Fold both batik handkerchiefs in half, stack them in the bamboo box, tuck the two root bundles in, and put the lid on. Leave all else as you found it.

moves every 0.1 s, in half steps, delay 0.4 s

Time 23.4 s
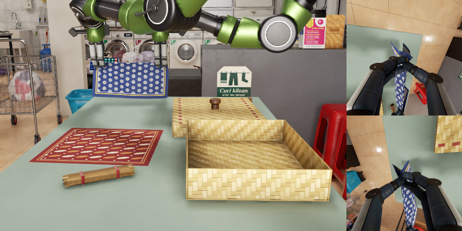C515 R488537563501594534499534406000t500493643i512505643m488502647e569511511 L436537564501594534502466594000t500506642i512497645m488494644e498495467

hold
hold
hold
hold
R502506490 L502504490
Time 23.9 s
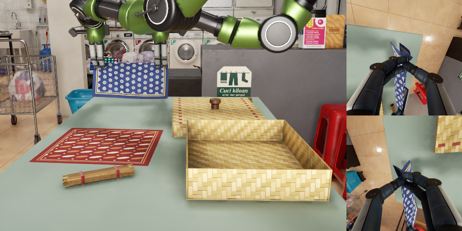C515 R488537563501594534499534406000t500493643i512505643m488502647e569511511 L436537564501594534502466594000t500506642i512497645m488494644e498495467

R503514482 L503512482
R502528463 L502526463
R502540448 L502538448
R501550435497500500500 L501550435497500500500
R500556428494500500500 L500556428494500500500
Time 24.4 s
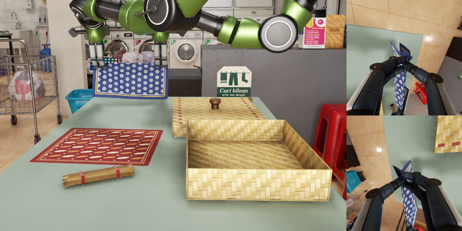C515 R488538562501594534499534406000t500493643i512505643m488502647e570512510 L436538563501594534502466594000t500506642i512497645m488494644e498496466

R499560429487500501500 L500562428489500499500
R500564431483500502500 L500564431484500500500
R501564432477500501500 L501564432479500500500
R501564432477500501500 L501562432477500501500
R501558435474500501500 L501558432474500501500
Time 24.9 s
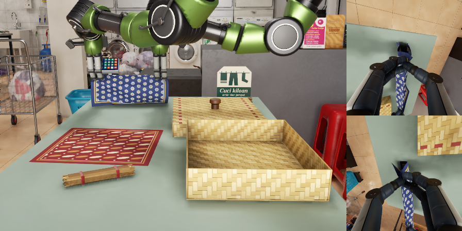C515 R487550547501595530499530405000t500493643i512505643m488502647e572513506 L436550548501595530502470595000t500506642i512497645m488494644e501504458

R503554436474500501500 L501552435473500503500
R501542441472500501500 L501542441472500501500
R502532448473500500500 L502532448472500501500
R501520462477500501500 L500522460477500501500
R502512472484500500500 L502514472484500500500
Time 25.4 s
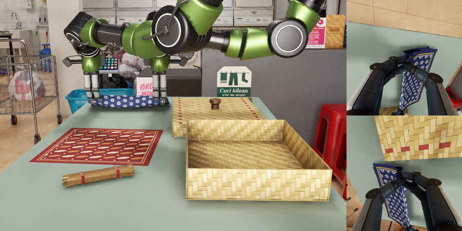C515 R487563533500599513498513401000t500493643i512505643m488502647e573514503 L436563534500599513502487599000t500506642i512497645m488494644e503507454

R502506485490500501500t500508496i500499499m500492495 Lt500494497i500506497m500502499
Rt500497500i500507502m500506499 Lt500505501i500494500m500494501
Rt500489502i500513503m500515500 Lt500513503i500486501m500488503
Rt500486503i500513503m500517501 Lt500514504i500485502m500487503
Ri500508502m500512501 Lm500492502
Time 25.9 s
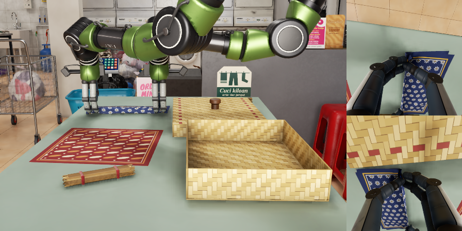C515 R487568525500600500498500400000t500493643i512505644m488502646e573514503 L436568526500600501502499600000t500506642i512496645m488494644e503507454

Rt500496501 Lt500504501
Ri500501500m500501500 Lt500501500i500499500
L503496500
R503488500 L503486500
R503474500 L501472499
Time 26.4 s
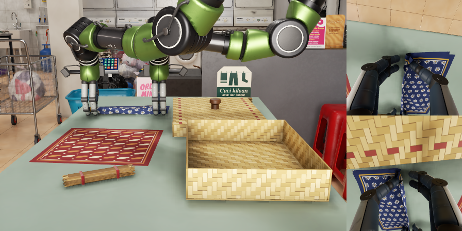C515 R487568525500600500498500400021t500480646i512518647m488519647e573514503 L436568526500600500502500600021t500520646i512482647m488482647e503507454

R503448500 L501448499
R503428500 L501428499
R501412499 L503412500
R501410499 L503410500
R503426500 L503426500
R503448500 L503446500
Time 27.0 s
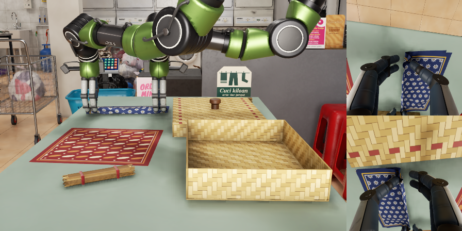C515 R487562525500600500498500400021t500480646i512518647m488519647e573514503 L436562526500600501502499600021t500520646i512482647m488482647e503507454

R503470500 L504470499
hold
L503494500
hold
hold
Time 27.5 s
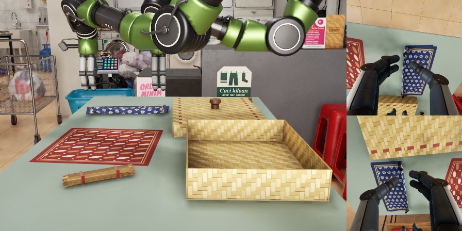C515 R487547525500600500498500400021t500480646i512518647m488519647e570513503 L436547526500600501502499600021t500520646i512482647m488482647e502506455

hold
hold
hold
hold
L501498501
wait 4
B499496507
B499488518
B498479531
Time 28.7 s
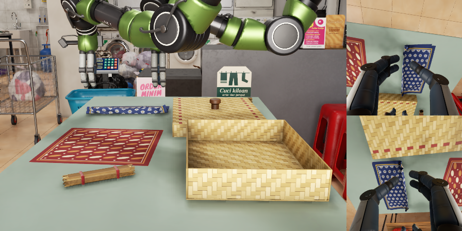C515 R487546525500600500498500400021t500480646i512518647m488519647e570513503 L436546527500600500502500600021t500520646i512482647m488482647e502506455

L507496502498500501500 B498471543
B497465554
B497459563
B497455569
B497452574
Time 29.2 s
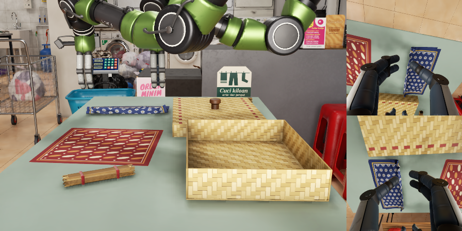C515 R486546521500600500507500400021t500480646i512518647m488519647e571513506 L435546518500600500493500600021t500520646i512482647m488482647e507506452

B497450576
B498450576
L503498503 B498452573
B497456568
B497461561
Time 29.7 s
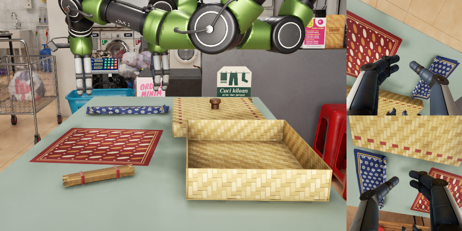C515 R487546506500600500536500407021t500480646i512518647m488519647e573513516 L439546488500600500465500594021t500520646i512482647m488482647e525506447

B498466552
B498473541
B498481529
B499490517
hold
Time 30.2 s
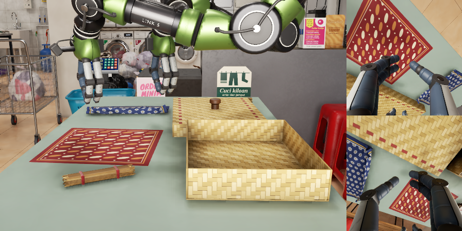C515 R490546496500600500555500416021t500480646i512518647m488519647e571512524 L447546469500600500446500584021t500520646i512482647m488482647e542506446

hold
hold
hold
hold
hold
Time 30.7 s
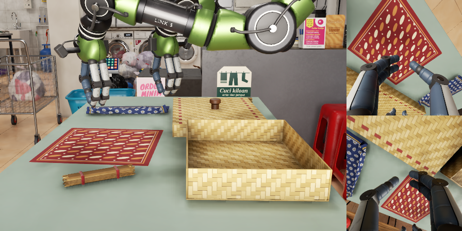C515 R491546493500600500560500420021t500480646i512518647m488519647e571512526 L450546463500600500441500581021t500520646i512482647m488482647e546506446

hold
hold
hold
R488498497500490500500t500493500i500507500m500507500 L503498488500490500500t500507500i500493500m500493500
R469500490500476500500t500486500i500514500m500514500 L506498472500476500500t500514500i500486500m500486500
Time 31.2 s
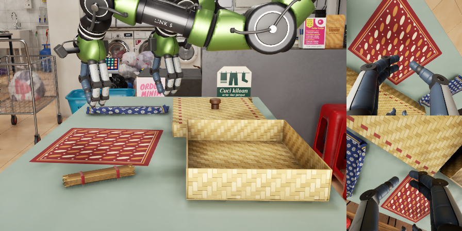C515 R491546493500600500560500420021t500480646i512518647m488519647e571513526 L450546463500600500441500581021t500520646i512482647m488482647e546506446

R436500478500452500500 L510500441500452500500
R408502468500432500500 L512502415500432500500
R385500460498416502500 L513502395500416500500
R377504456498410502500 L514506389500410500500
R387518462498418502500 L513520399498418500500
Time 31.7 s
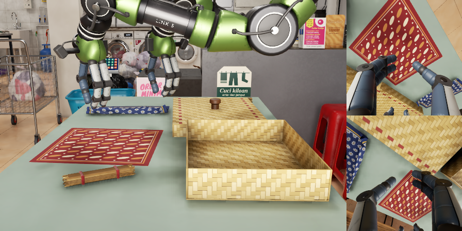C515 R487546492501600500569500428043t500469646i512529647m488529647e568511525 L451546459500600500431500573043t500531646i512471647m488471647e548508445

R406540468498432504500 L512540417498432500500
R439570482498454504500 L508570445498454500500
R467590490498474504500 L506590472498474502500
R490586499498488502500 L503586490
R500568500 L504566498
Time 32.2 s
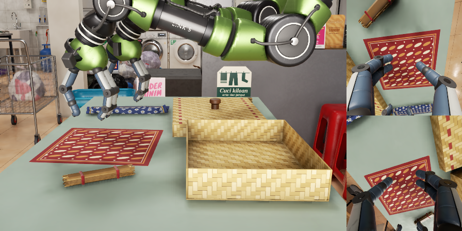C515 R463550483501600501598499478049t500466646i512532647m488532647e555500522 L453550437500600501402500522049t500534646i512468647m488468647e554512440

R504540502 L504538502
hold
hold
hold
hold
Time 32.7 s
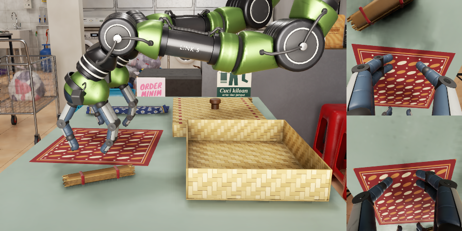C515 R458565481501600501599499490049t500466646i512532647m488533647e551496521 L453565433500600500401500511049t500534646i512468647m488468647e557514440

hold
R502504502 L502504500
R502508502 L502508500
R502508502 L502510502
L502510502
R502502502 L502508502
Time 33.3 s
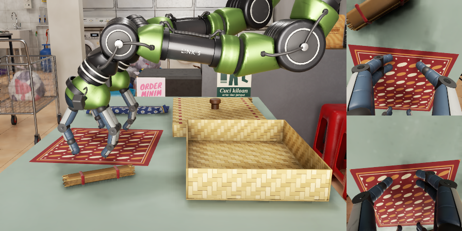C515 R459566481500600500599500490049t500466646i512532647m488533647e551496521 L454566433500600500401500511049t500534646i512468647m488468647e558514440

R502502502 L502508502
R502504502 L502508502
R502506502t500505500i500496500m500495500 Lt500495500i500504500m500504500
Ri500495500 Li500505500m500505500
Rt500506500i500495500 L502506502t500495500
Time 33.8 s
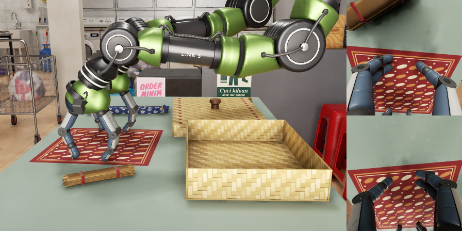C515 R459568481500600500599500490049t500466646i512532647m488533647e551495521 L453568433500600500401500511049t500534646i512468647m488468647e558514440

R502506502t500506500i500495500m500494500 Lt500494500i500505500m500505500
Rt500506500i500495500 Lt500494500i500505500m500505500
Rt500506500i500495500m500499500 Lt500494500
Rt500506499i500495500 Lt500494500i500501500m500501500
Rt500507499i500495500m500498499 Lt500494500
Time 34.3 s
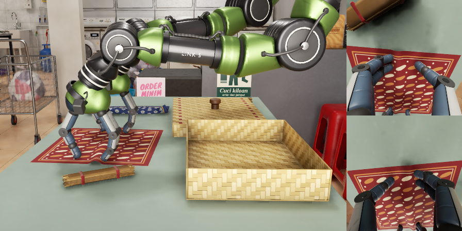C515 R459568481500600500599500490040t500472646i512526647m488532647e550495520 L454568433500600500401500511043t500529646i512469647m488469647e557514440

Ri500495500m500498499 Lt500493500
Rt500505500i500495500m500499500 Lt500497499
Rt500505500i500495500 L506506502500500498500t500490496i500508498m500508498
Rt500505500i500499500 Lt500483493i500514497m500514497
Rt500506500 Lt500481492i500516496m500516496
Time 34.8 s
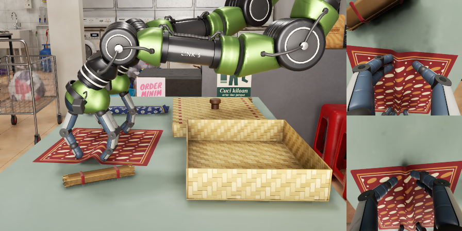C515 R458568481500600500599500490031t500478645i512520647m488533647e550495520 L453568433499600500401499511039t500525647i512469647m488468647e557514440

Rt500506500 L500504502t500487495i500514497m500514497
Rt500504499i500496499m500497500 Lt500492498i500511498m500510498
Rt500510495i500489497m500490498 L502502500t500495500i500508499m500507499
R508508501t500517492i500484495m500485497 L502502500t500495500i500507499m500505500
Rt500517492i500486495m500484496 Lt500495499i500507499m500505499
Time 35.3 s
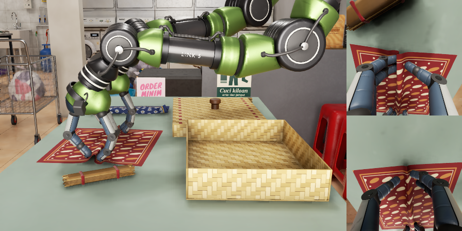C515 R458568481500600500599500489025t500484646i512520647m488532647e550495520 L454569433500600500401500511002t500504638i512484643m488485643e557514440

Ri500491496m500485497 L500504502t500495499i500506499m500505499
Rt500507497i500492497m500490498 L500506502t500494498i500507499m500506499
R502502504t500507497i500491497m500494499
R502504504 Lt500494497i500508498m500507498
Rt500507497i500490497m500497500 Lt500493497m500508498
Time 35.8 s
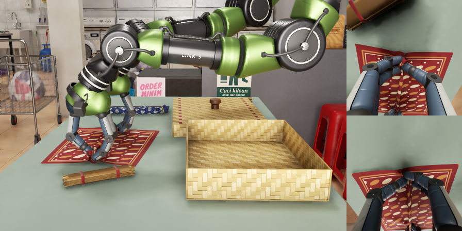C515 R459569481500600500599500490000t500499639i512508643m488518643e550495520 L454569433500600500401500511000t500501639i512489643m488489643e557514440

R502506504t500508497 L500506500i500508498
R502508504i500489497
Rt500508496m500497499 Lt500492496i500509497
Rt500509496i500488496 Lm500509497
R502508504
Rm500496499
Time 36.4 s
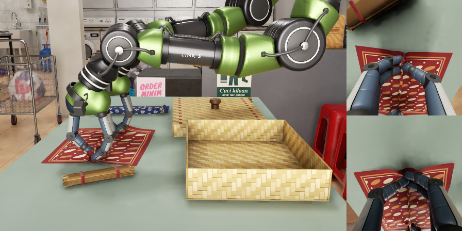C515 R459569481500600500599500490000t500500640i512508644m488512643e550495520 L454569433500600500401500511000t500500640i512489644m488489644e557514440

Ri500487496
hold
Rt500509495
Rt500510495
hold
Ri500486495m500496498
Rm500495498
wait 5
R502498504 L500494500
R502482504 L500478500
R502452504 L500450502i500509497
R504422502t500511494i500486494 L504420502
R506400502 L506398502t500491496
R504394502498500502500 L502392502500500502500
R490402503500500506500 L488400503500500506500i500509496m500509496
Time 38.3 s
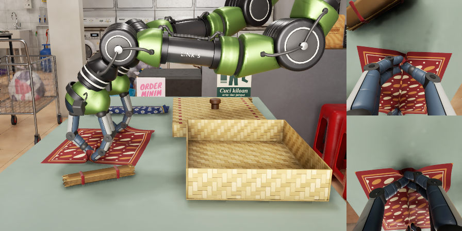C515 R458567481500600501599500490000t500500642i512508646m488512643e551496521 L453566433500600500401500511000t500500641i512490644m488489644e557514440

R470416506501500512500 L470416504501500512500i500510496m500510496
R444436508504500524500 L446436508504500524500t500491495
R425454511504500532500 L426454509504500534500
R415468512505500540500 L414468510505500540500
R415474512503498540500 L412474510505500540500
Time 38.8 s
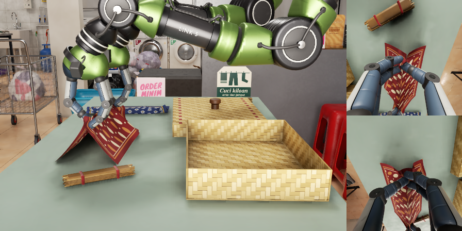C515 R458548481498600500599502490000t500500642i512508646m488512643e552497521 L452548433498600500401498511000t500500641i512490645m488489645e555512440

R430482509502498534500 L428480509502500534500
R450488507502500526500 L450488507502498524500
R472492504 L472494506501498516500
R490496505501500508500 L488494503501500508500
hold
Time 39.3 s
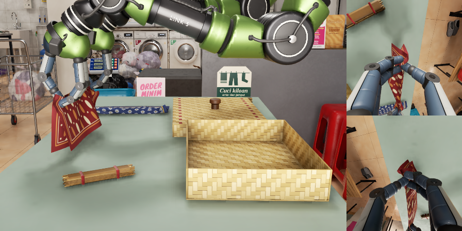C515 R439539483472596503596528490000t500500641i512508646m488512643e548493521 L434539435472596503405472510000t500500641i512490645m488489645e551510440

hold
R502498502
hold
hold
hold
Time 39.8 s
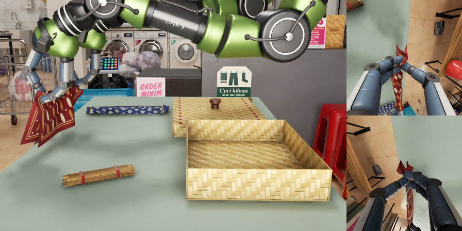C515 R435538484466594503594534490000t500501641i512508646m488512643e548493521 L430538436466594504407466510000t500500641i512490645m488489645e550509440

hold
hold
hold
hold
hold
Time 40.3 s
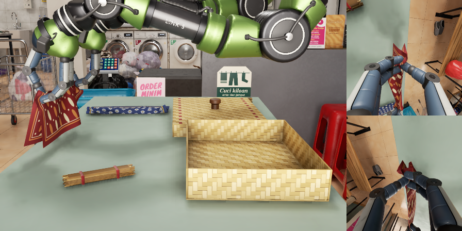C515 R435538484466594503593534490000t500501641i512508646m488512643e548492521 L430538436466594504407466510000t500500641i512490645m488489645e550509440

R510504501 L510504501
R522512500 L522512500
R540524499 L540526497
R556534496 L556536496
R568546495500500496500 L568546493500498498500
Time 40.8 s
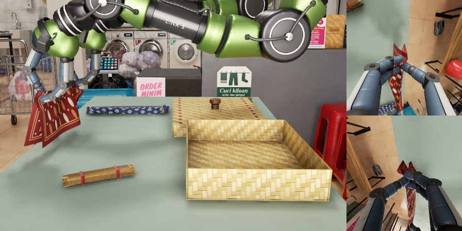C515 R435538484466594503593534490000t500501641i512508646m488512643e548493521 L430538436466594504407466510000t500500641i512490645m488489645e550509440

R572552495500500494500 L574552493500498494500
R572558495499500488500 L574558493499498488500
R570562495499500482500 L572562495499500482500
R568562493498500478500 L568564495498500478500
R568562495498500476500 L568564495496500476500
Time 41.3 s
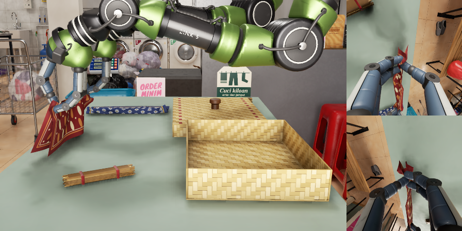C515 R445545483467594503594533491000t500501641i512508646m488512643e556502523 L440545435466594503406466510000t500500641i512490645m488489645e561516440

R568558495496500476500 L566558493496500476500
R566552495496500474500 L566552493496500474500
R560542496496500474500 L560540494498500474500
R554532496498500474500 L554532496498500474500
R542522497498500478500 L542520497498500478500
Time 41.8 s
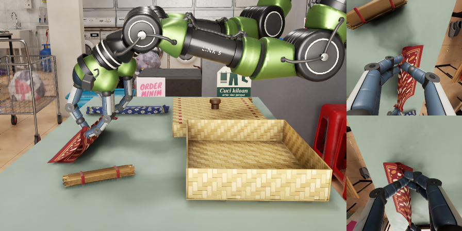C515 R459559481480598502597520490000t500500641i512508646m488512643e562507524 L455559433479598502403479510000t500500641i512490645m488489645e569520440

R528512498499500484500i500486494 L530512498497500484500
R516506501t500504498i500491497m500498500 Lt500497498i500506498m500506498
Rt500490502i500502499m500503502 L508502501t500510502i500498500m500498500
Rt500481504i500510501m500506503 L504500502500500498500t500518504i500492502m500493502
Rt500480504i500511501m500507503 L502498502t500519504i500491502m500491502
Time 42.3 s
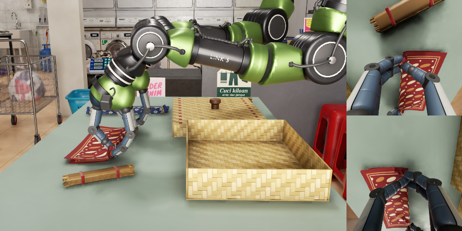C515 R471567480498600500599502490000t500500642i512508646m488512643e564507524 L467567432498600500400498510000t500500641i512490645m488489645e571521440

Ri500509501m500504501 Lt500511503m500494502
Rt500495500i500504500
Ri500501500 Li500499500m500499500
R502496502t500501500 L502496502
R502486502 L502486502
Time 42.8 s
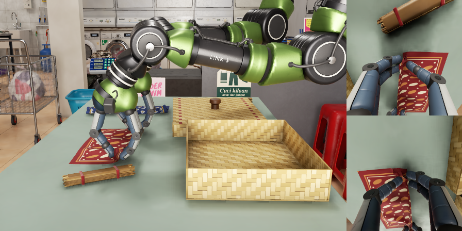C515 R472567480500600500599500490018t500482645i512517647m488518647e563507524 L468567432500600500400500510017t500518645i512483646m488483646e571520440

R502474502 L502474502
R502450500 L502448502
R502428500 L502428502
R502412500 L502412502
R502410502 L502410502
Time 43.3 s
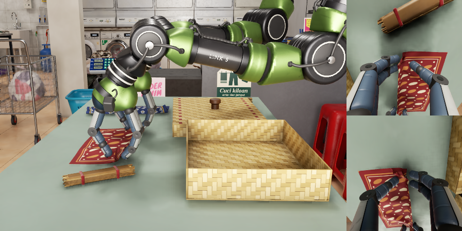C515 R472566480500600500599500490021t500480646i512519647m488518646e564507524 L467566432500600500400500510021t500520646i512482647m488481647e571520440

R502424502 L502424502
R502446502 L502444502
R502470502 L502468502
R502486502
hold
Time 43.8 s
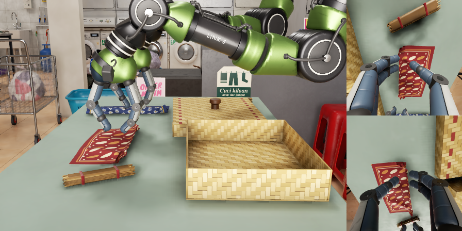C515 R472548480499600500599501490021t500481646i512519647m488518646e563507524 L467548432499600500400499510021t500520646i512482647m488481647e568519440

hold
hold
B500502497
B499507489
R502498502 B498515478
B497522467
